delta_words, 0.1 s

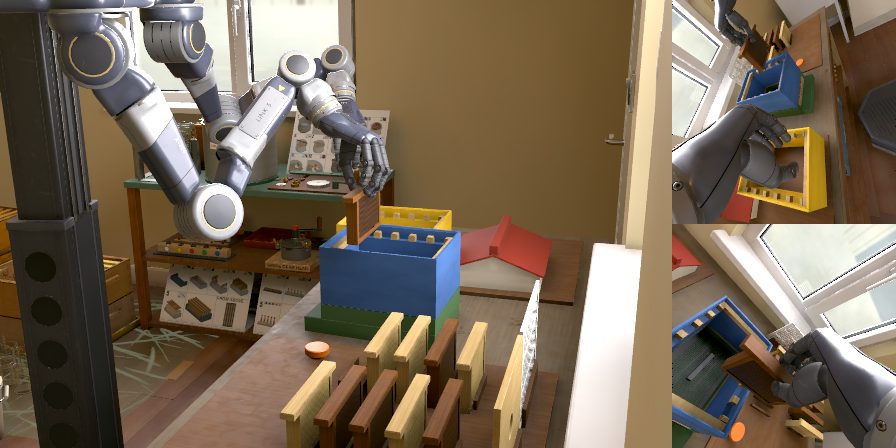R 41 330 1327, 2 97 -25, 95 -10 -30, 13, tips 15 32 124, 21 59 126, 4 61 125, -13 60 122, -27 57 109. L 2 363 1705, 0 100 -1, -14 1 99, 29, tips 15 -25 124, 21 -69 126, 4 -69 126, -12 -69 121, -28 -71 109. Base. Camera 605, -1 28 96, 100 2 0

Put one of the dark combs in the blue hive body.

R right 11 down 3 away 33 tipaway 0 close 13t500516495i500490497m501497499r501498499l500500500 L right 0 close 1t500500500i500500500m500500500r500500500l500500500 B500500500
